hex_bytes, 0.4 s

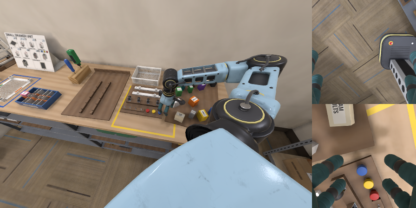R 61 510 352, 0 100 0, -53 0 -85, 51, tips 18 -33 131, 19 33 131, -19 33 131, -19 -34 131. L -535 258 -112, 0 100 0, 75 0 66, 112, tips 19 66 131, 19 -66 131, -19 -66 131, -19 66 131. Base. Head -41 53. Camera 1401, 0 80 60, 100 0 0

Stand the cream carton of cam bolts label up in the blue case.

8088007FE8008008008AD8008008008008008008008008008008008007F78037FC800800800000800800800800800800800800800800800800576609805800800
